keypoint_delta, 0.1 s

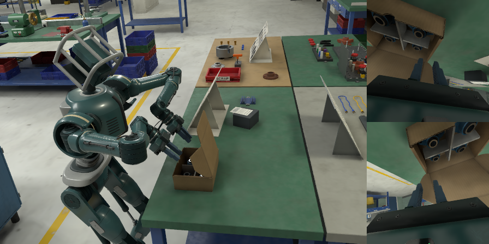R -90 808 1257, 71 69 -13, 27 -9 96, 28. L -44 848 1463, 63 76 -14, 14 6 99, 26. Base. Camera 986, -4 46 89, 100 8 0

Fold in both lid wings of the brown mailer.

R500492469488518526489507524 L499500511485512499484514508 B500500500
